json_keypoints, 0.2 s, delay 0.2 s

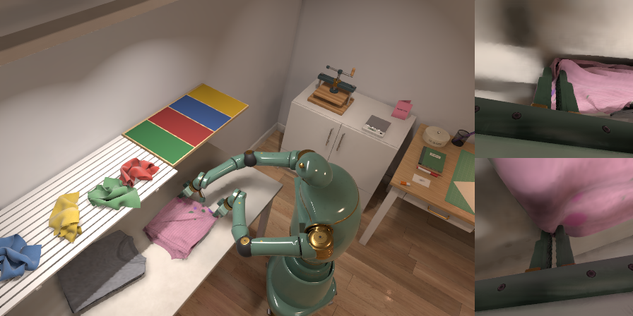R 762 -182 805, 60 -10 -80, 42 88 20, 7. L 560 -74 804, 53 -8 -85, 43 88 19, 8. Base. Camera 519 996 2302, -3 -71 -70, -100 -4 8
{"right": {"points": [690.4, -169.3, 900.6, 756.2, -193.8, 802.4, 767.8, -169.5, 807.9]}, "left": {"points": [496.9, -64.0, 905.9, 566.3, -61.3, 807.1, 554.4, -85.8, 801.9]}, "base": [0.0, 0.0, 0.000]}

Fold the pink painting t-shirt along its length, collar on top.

{"right": {"points": [692.5, -168.4, 901.1, 757.7, -192.9, 802.4, 769.4, -168.4, 807.9]}, "left": {"points": [500.1, -62.7, 906.9, 568.5, -59.7, 807.5, 557.1, -83.0, 802.5]}, "base": [0.1, -0.1, 0.000]}
